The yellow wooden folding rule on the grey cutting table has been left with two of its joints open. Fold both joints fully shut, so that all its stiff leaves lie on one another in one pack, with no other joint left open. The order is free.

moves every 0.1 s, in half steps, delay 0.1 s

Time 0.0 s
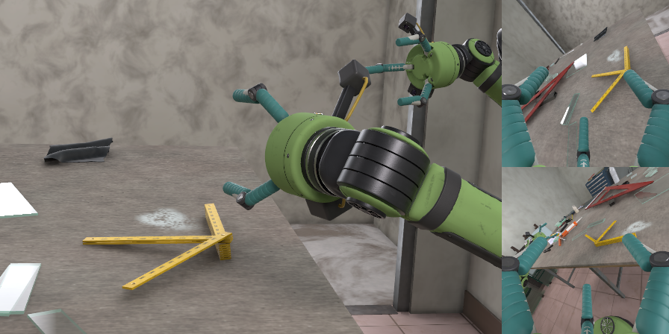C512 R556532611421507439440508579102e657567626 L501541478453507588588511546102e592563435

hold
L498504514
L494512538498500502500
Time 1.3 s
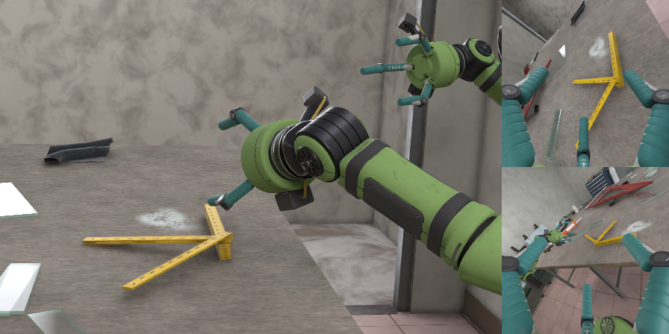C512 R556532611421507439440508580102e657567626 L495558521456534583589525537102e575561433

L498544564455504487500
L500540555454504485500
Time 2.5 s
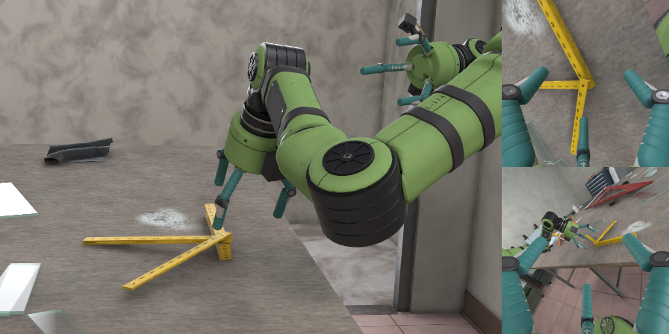C512 R556532611421507439440508580102e657567626 L496577540481592535598516509102e526548455

L504526503459508479500
L504526501459506479500e466488574
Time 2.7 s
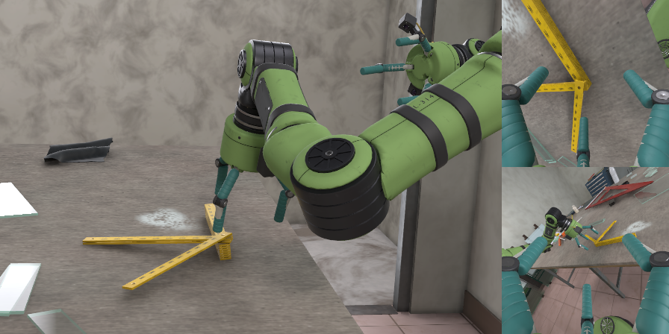C512 R556532611421507439440508580102e657567626 L496579540488596523599511505102e523549462

L502522498462506482500e470482562
L502518498470504485500e475478547
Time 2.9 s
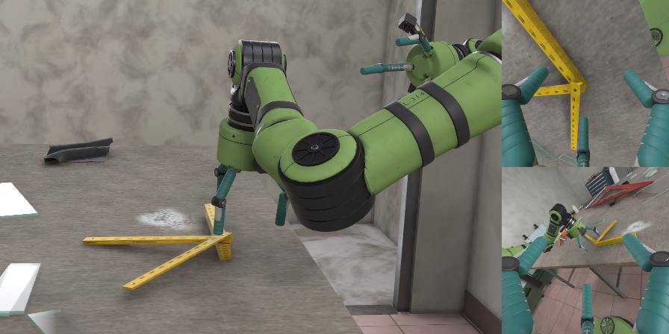C512 R556532611421507439440508580102e657567626 L497582541495599511600505502102e520549469

L502510498481502491500e485486530
hold
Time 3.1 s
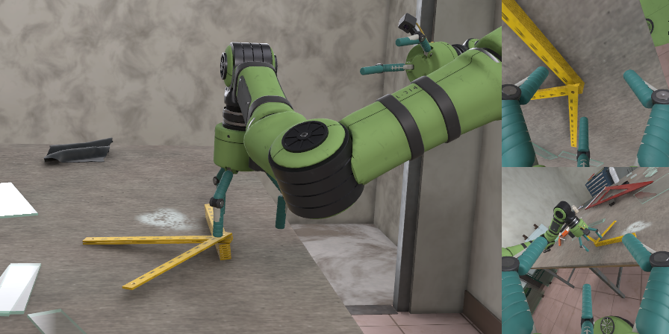C512 R556533611421507439440508580102e657567626 L497583540499600503600501500102e517547474

L500500498
L500500498500500500500
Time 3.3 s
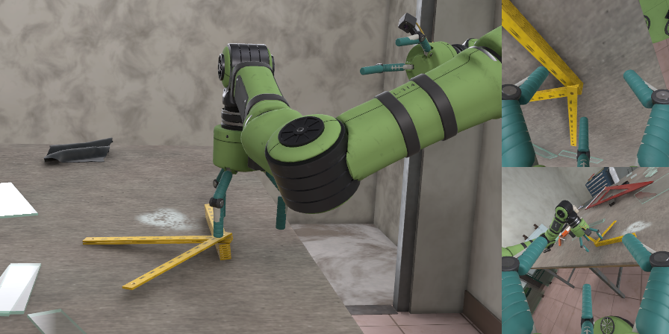C512 R556532611421507439440508579102e657567626 L497583540500600500600500500102e516546476

hold
hold
L500504500
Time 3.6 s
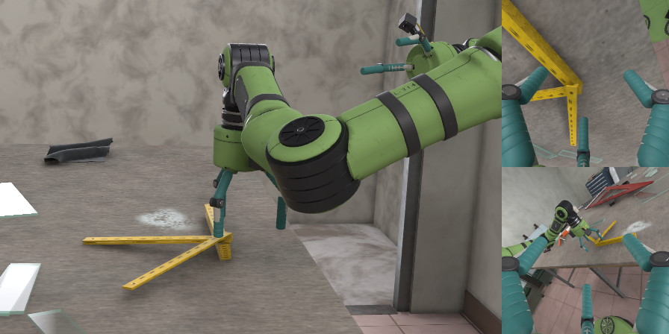C512 R556532611421507439440508579102e657567626 L497583540500600500600500500102e517546476

L502510502e498496498
L502520502e497494493
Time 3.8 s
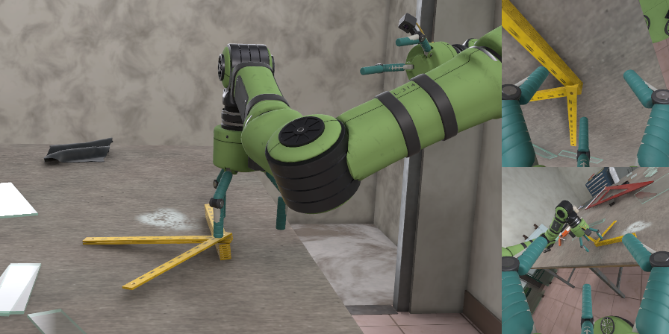C512 R556532611421507439440508579102e657567626 L497584540500600500600500500102e517546476

L502526500e497492493
L504526501e499494492
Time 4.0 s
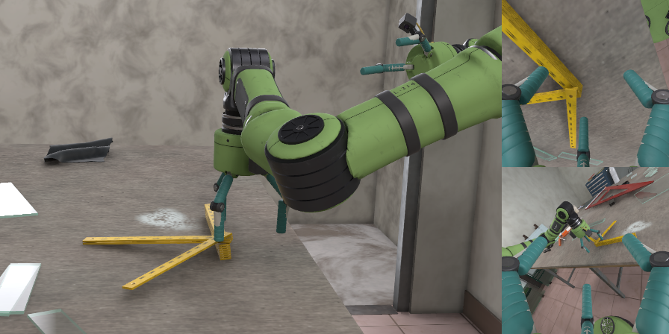C512 R556532611421507439440508579102e657567626 L497585540500600500600500500102e516545475

L506522501e499494494
L508516501e499494496
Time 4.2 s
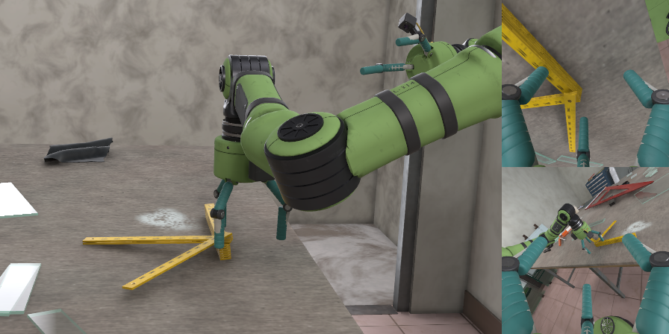C512 R556532611421507439440508579102e657567626 L497588540500600500600500500102e516545475

L506510501e497492495
L500506500500508500500e497490495
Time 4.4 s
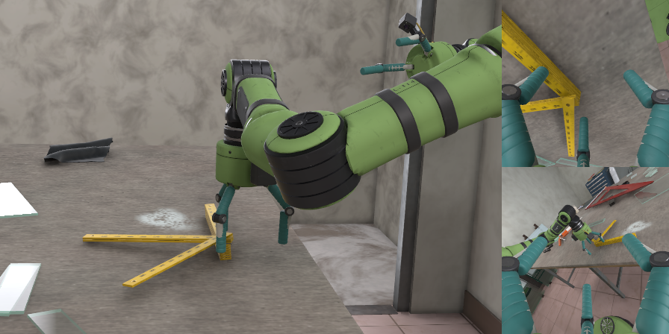C512 R556532611421507439440508579102e657567626 L498589541500600500600500500102e516544474

L492506497500518500500
L485504494498532500500
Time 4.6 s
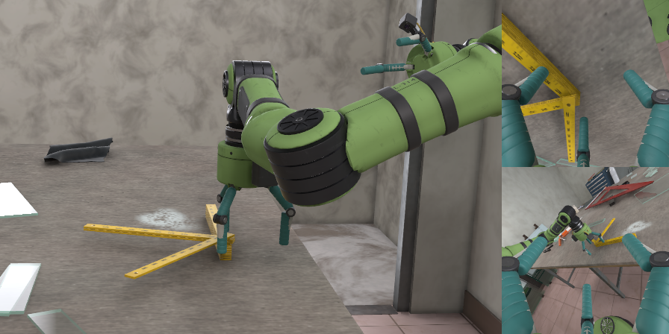C512 R557532611421507439440508579102e657567626 L498589540499600501600501498102e516543473

L481504491498540498500
L479504491498546498500
